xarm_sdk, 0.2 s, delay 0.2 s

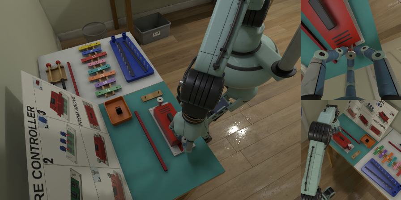R 394 355 867, 0 0 -100, -61 79 0, 19, tips 0 -17 146, 14 9 147, -15 8 146. Camera 573 556 1420, -19 -56 -81, -94 33 -1
arm.set_servo_cartesian([394.0, 354.8, 867.3, -179.9, -0.1, -142.2])
arm.set_gripper_position(112)
arm.move_thumb(0.0, -17.5, 146.2)
arm.move_index(14.5, 9.1, 146.5)
arm.move_middle(-15.4, 8.2, 146.0)

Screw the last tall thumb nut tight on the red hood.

arm.set_servo_cartesian([393.8, 354.9, 868.4, -179.9, -0.1, -188.4])
arm.set_gripper_position(25)
arm.move_thumb(0.0, -5.4, 140.2)
arm.move_index(-2.3, -0.3, 136.9)
arm.move_middle(-0.7, 0.0, 137.9)
